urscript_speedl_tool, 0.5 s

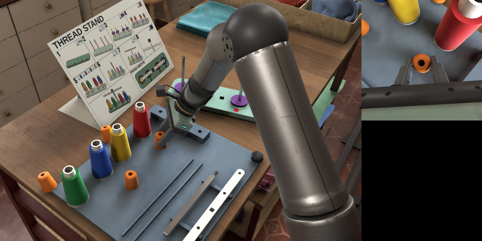R -46 721 700, -52 85 -8, -15 0 99, 33. Base. Camera 762, 1 68 73, 100 -1 0

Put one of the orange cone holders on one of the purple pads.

speedl(in_tool([0.027, 0.000, -0.042, 0.00, 0.00, 0.00]), a=5)
rq_move(255)
set_base([0.000, 0.000, 0.000])
